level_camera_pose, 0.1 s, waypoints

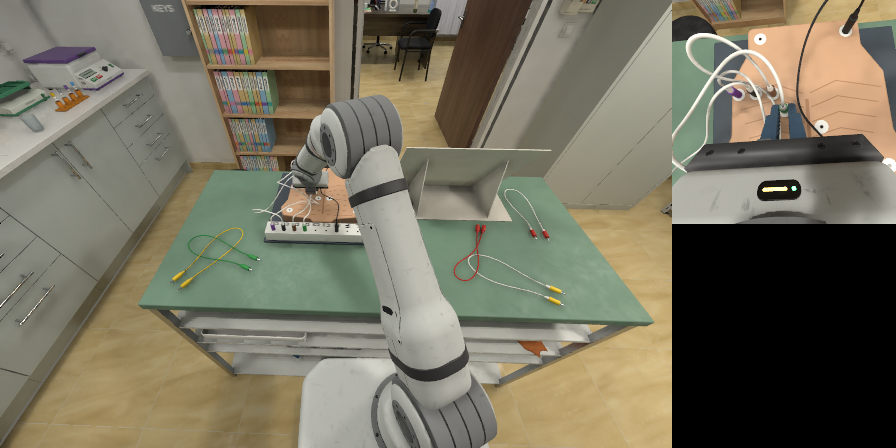R -80 610 725, 0 82 58, 100 1 -2, 11. Base. Head 0 48. Camera 690, 0 74 67, 100 0 0
R480652431500582558600501498011 B500500500 E500500

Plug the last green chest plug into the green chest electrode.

R480654431501582557600501498000 B500500501 E498500
